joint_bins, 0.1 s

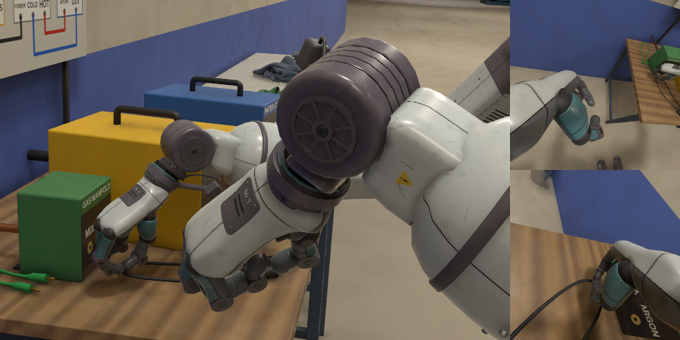R joints 37 26 -24 87 35 -64 -20, 772 -223 853, 13 -16 -98, 80 60 1, 0, tips 25 48 135, 28 66 136, 8 54 80. L joints 23 53 0 116 77 -88 50, 541 320 1089, -28 -61 -74, -91 -7 40, 13, tips 24 -35 133, 26 -82 135, 9 -55 93. Torso joints 559. Base. Camera 567 975 1382, -2 -96 -27, -100 1 5

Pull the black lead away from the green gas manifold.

128 128 128 128 128 128 128 0 128 128 128 128 128 128 128 128 127 128 128 128 128 128 128 128 29 128 128 128 128 128 128 128 128 128 128 128 128 128
